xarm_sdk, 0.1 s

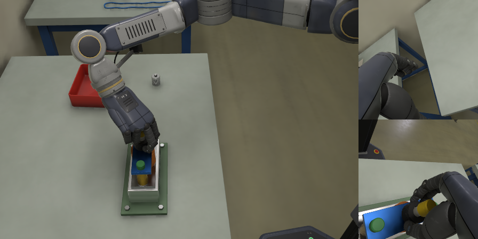R 535 -186 149, 1 0 -100, -62 79 0, 30, tips 18 24 124, 25 68 126, 7 69 125, -10 42 56, -22 41 51. L 413 303 276, 0 0 -100, -100 0 0, 96, tips 15 12 123, 21 -106 124, 4 -106 125, -13 -107 122, -28 -104 102. Base. Camera 540 359 760, -12 -69 -71, -98 18 -1
right.set_servo_cartesian([534.9, -185.6, 148.8, -179.8, 0.3, -142.0])
right.set_gripper_position(263)
right.move_thumb(18.0, 24.1, 124.2)
right.move_index(25.5, 68.2, 125.9)
right.move_middle(7.0, 69.2, 125.5)
right.move_ring(-10.2, 42.1, 56.3)
right.move_little(-21.9, 41.4, 51.1)
left.set_servo_cartesian([413.3, 303.1, 275.7, -180.0, -0.1, -90.0])
left.set_gripper_position(850)
left.move_thumb(15.0, 12.0, 123.1)
left.move_index(21.1, -105.7, 124.2)
left.move_middle(4.0, -106.2, 125.3)
left.move_ring(-12.5, -106.9, 121.5)
left.move_little(-28.2, -104.4, 102.2)
base.move(0.0, 0.0, 0.0)

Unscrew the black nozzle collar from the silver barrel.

right.set_servo_cartesian([536.4, -186.5, 148.0, -179.8, 0.2, -165.8])
right.set_gripper_position(297)
right.move_thumb(16.7, 21.3, 124.2)
right.move_index(24.5, 70.9, 125.9)
right.move_middle(6.9, 71.7, 125.4)
right.move_ring(-10.6, 42.2, 55.7)
right.move_little(-21.5, 41.4, 51.0)
left.set_servo_cartesian([413.3, 302.7, 276.0, -179.9, 0.0, -90.0])
